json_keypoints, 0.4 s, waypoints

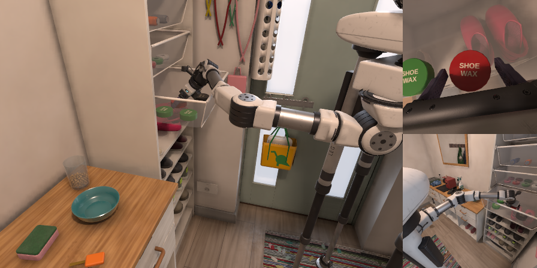R 506 -720 208, 40 -52 -76, -79 -61 0, 94. Camera 968 304 650, -43 -76 -48, -87 49 1
{"arm": {"points": [458.5, -657.7, 298.6, 551.4, -684.7, 207.4, 460.8, -754.7, 207.7]}}

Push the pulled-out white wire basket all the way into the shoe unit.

{"arm": {"points": [437.7, -637.5, 338.5, 530.7, -664.6, 247.4, 440.1, -734.5, 247.6]}}
